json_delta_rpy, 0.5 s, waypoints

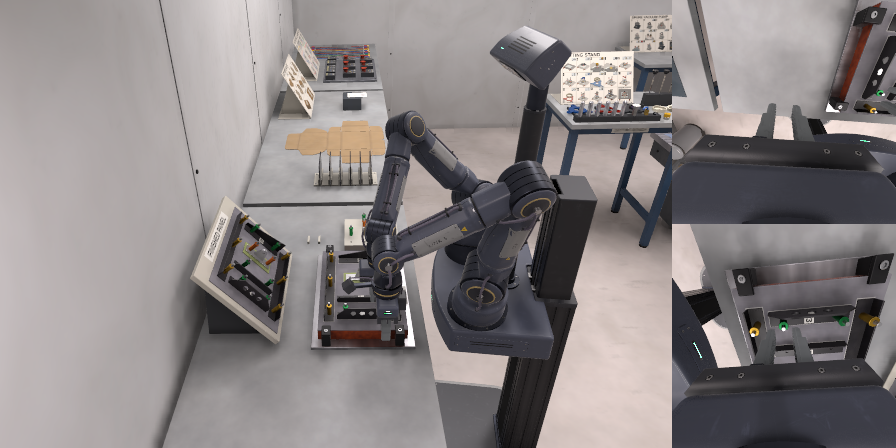R 333 113 969, 0 0 -100, 99 13 0, 24. L 299 357 1074, 0 0 -100, 13 -99 0, 22. Base. Camera 255 1279 1966, 14 -83 -54, -99 -15 -3

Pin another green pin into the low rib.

{"right": {"position": {"x": 59.9, "y": -192.0, "z": 6.2}, "rotation": {"roll": -0.1, "pitch": 0.1, "yaw": -0.1}, "grip": 0.26}, "left": {"position": {"x": 0.1, "y": -0.4, "z": 0.1}, "rotation": {"roll": 0.1, "pitch": 0.0, "yaw": 0.0}}, "base": {"forward": 0.0, "left": -0.1, "turn_left": 0.0}}
